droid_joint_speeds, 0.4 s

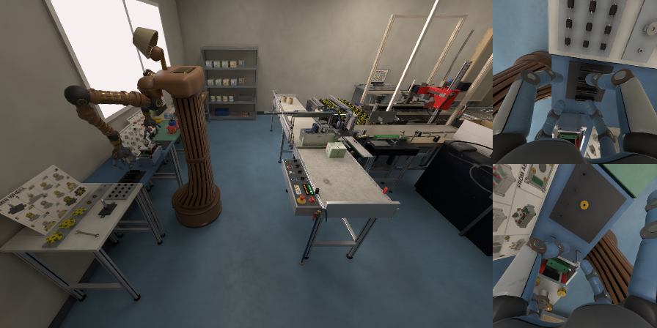R joints 44 102 -133 140 61 -55 -68, 407 -207 206, 1 -2 -100, -98 19 -2, 37, tips 0 -28 179, 145 0 159, 1 28 179, -145 0 158. L joints 61 113 -147 137 59 -36 -48, 387 388 196, 0 0 -100, 61 79 0, 66, tips 0 42 179, 43 0 179, 0 -43 179, -43 0 179. Torso joints 528. Base. Camera -602 1650 1101, -1 -82 -58, -100 1 0

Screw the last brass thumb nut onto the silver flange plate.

[0.40, -0.29, -0.07, -0.35, -0.06, -0.19, -0.82, 0.81, 0.000, 0.000, 0.000, 0.003, 0.000, -0.001, 0.000, 0.000, 0.000, 0.000, 0.000, 0.000, 0.00, 0.00, 0.00, 0.00, 0.01, 0.00, 0.00, 0.66, 0.000, 0.000, 0.000, 0.000, 0.000, 0.000, 0.000, 0.000, 0.000, 0.000, 0.000, 0.000, 0.000, 0.000, 0.000, 0.000]
